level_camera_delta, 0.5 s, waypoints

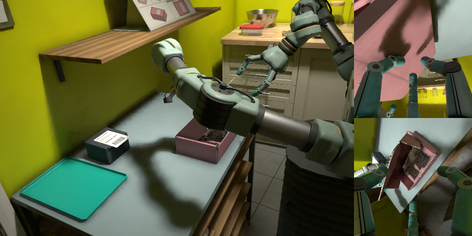R 235 383 920, -62 77 14, 66 61 -44, 103, tips 0 -60 147, 52 30 147, -51 30 147. L 42 427 908, 39 85 36, -89 24 40, 36, tips 0 26 147, 22 -13 147, -22 -13 147. Base. Camera 1413, -4 48 88, 100 8 0

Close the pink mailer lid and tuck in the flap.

R456502450517490493501t500500500i501500500m499500500 L500500500500500500501t500501499i502499501m500500499 B500500500
